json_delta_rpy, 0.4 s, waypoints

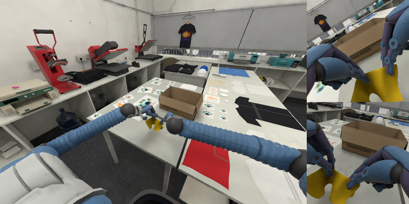R 572 262 133, 16 58 -80, 99 -7 14, 0, tips 12 31 144, 15 45 143, 6 36 78, -9 34 59. L 574 325 136, 33 -31 -89, -94 0 -34, 0, tips 17 -36 144, 15 -50 144, 6 -36 68, -9 -36 58. Camera 78 49 648, 73 41 -54, 49 -87 0

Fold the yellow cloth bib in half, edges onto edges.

{"right": {"position": {"x": -0.2, "y": -0.8, "z": -0.8}, "thumb": {"thumb_x": 5.0, "thumb_y": 34.0, "thumb_z": -5.6}, "index": {"index_x": 6.2, "index_y": -31.6, "index_z": -19.6}, "middle": {"middle_x": 1.1, "middle_y": -0.4, "middle_z": -3.1}, "ring": {"ring_x": -0.7, "ring_y": 1.3, "ring_z": -0.8}}, "left": {"position": {"x": 0.3, "y": 0.5, "z": -0.1}, "thumb": {"thumb_x": 1.1, "thumb_y": -33.0, "thumb_z": -7.1}, "index": {"index_x": 6.2, "index_y": 32.2, "index_z": -18.9}, "middle": {"middle_x": 0.2, "middle_y": -0.5, "middle_z": -1.9}, "ring": {"ring_x": 0.0, "ring_y": -0.1, "ring_z": 0.0}}}
